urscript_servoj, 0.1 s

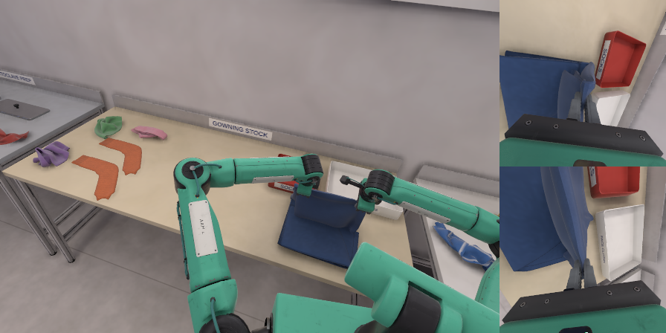R joints 105 37 -90 109 -104 90 -8, 619 -146 203, 46 -7 -88, 87 -16 47, 6. L joints 111 28 -100 100 -97 73 154, 656 57 203, 47 -9 -88, 87 -15 48, 8. Torso joints 531. Base. Camera -124 216 901, 78 6 -62, 13 -99 7
servoj([1.8323, 0.6509, -1.5743, 1.9090, -1.8100, 1.5703, -0.1412]) # right
rq_move(242) # right
servoj([1.9404, 0.4811, -1.7387, 1.7399, -1.6922, 1.2815, 2.6912]) # left
rq_move(236) # left
set_torso([0.531])
set_base([0.000, 0.000, 0.0000])

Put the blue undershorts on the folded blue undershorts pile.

servoj([1.8396, 0.6584, -1.5943, 1.9671, -1.8345, 1.5662, -0.0895]) # right
rq_move(245) # right
servoj([1.9444, 0.5035, -1.7470, 1.8050, -1.7258, 1.2769, 2.7394]) # left
rq_move(245) # left
set_base([0.000, 0.000, -0.0003])
